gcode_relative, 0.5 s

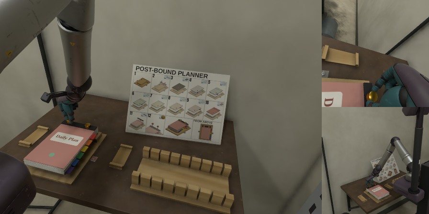R 551 106 85, 0 0 -100, 57 82 0, 9, tips 16 29 124, 15 62 125, 6 44 65, -10 43 58, -21 41 53. Base. Camera -59 -326 592, 84 9 -53, 15 -99 7

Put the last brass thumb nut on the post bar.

G91 G1 X0.0 Y-0.5 Z-2.9 A0.0 B0.0 C0.0 S0.0
